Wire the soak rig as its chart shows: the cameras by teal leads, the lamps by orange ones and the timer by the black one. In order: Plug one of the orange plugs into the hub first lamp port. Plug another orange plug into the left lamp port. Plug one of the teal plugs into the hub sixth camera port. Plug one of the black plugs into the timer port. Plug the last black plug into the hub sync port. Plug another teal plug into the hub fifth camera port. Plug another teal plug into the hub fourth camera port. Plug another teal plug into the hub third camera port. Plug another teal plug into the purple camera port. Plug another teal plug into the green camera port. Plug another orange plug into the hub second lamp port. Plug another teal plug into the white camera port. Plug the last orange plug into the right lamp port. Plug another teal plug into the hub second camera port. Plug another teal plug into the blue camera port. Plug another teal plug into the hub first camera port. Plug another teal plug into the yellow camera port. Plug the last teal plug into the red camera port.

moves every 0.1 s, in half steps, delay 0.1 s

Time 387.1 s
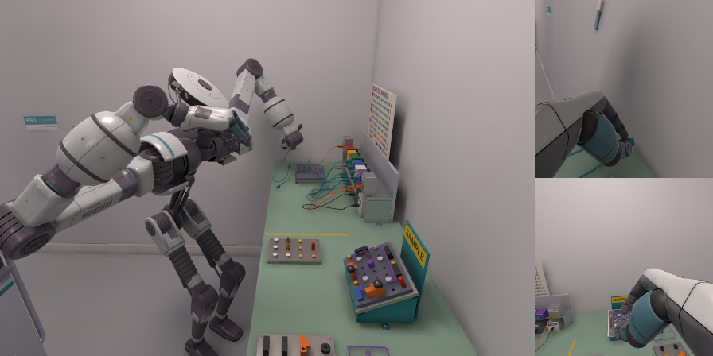C524 R478575461544578544587474458009t521537653i523579655m509554592e347608408 L534667732544562565584498446000t522457653i524428655m509444579e473547704

L564472452503540500500e498482489
L561480451503542500500t502487496e499486490
L560484453502542499500e498488491
L558488451502540499500e499490493
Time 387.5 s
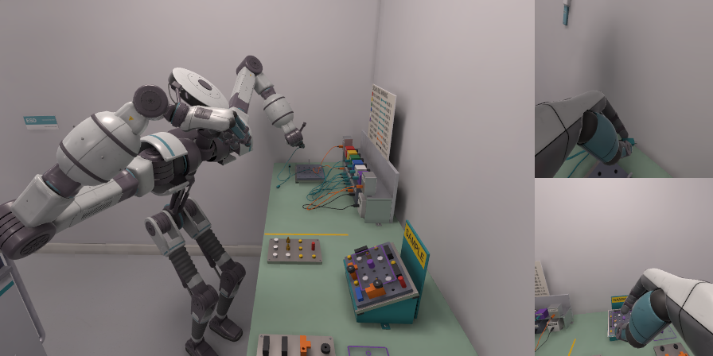C524 R478575461544578544587474458009t521537653i523579655m509554592e347608408 L547661722559561552566500425000t522456653i524428655m509444579e473543702

L557490447500540500500e500494494
L556496445500540500500e500496497
L557500447500540500500e504500499
L557510447500540500500e510506502
